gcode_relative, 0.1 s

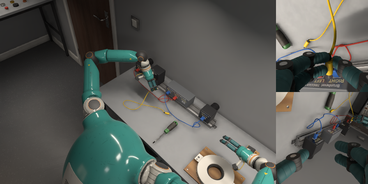R 463 -345 185, 26 85 -46, -39 53 75, 40, tips 0 -29 145, 12 28 147, -12 28 147. L 487 176 135, 6 -43 -90, 52 78 -34, 4, tips 0 24 149, 12 3 138, -12 2 139. Base. Camera -222 -441 1165, 45 49 -75, 73 -68 0

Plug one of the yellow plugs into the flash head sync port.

T1 G91 G1 X0.0 Y0.0 Z0.0 A0.0 B0.0 C0.0 S39.5
T2 G91 G1 X4.7 Y13.1 Z-1.6 A-2.7 B1.5 C2.3 S0.0
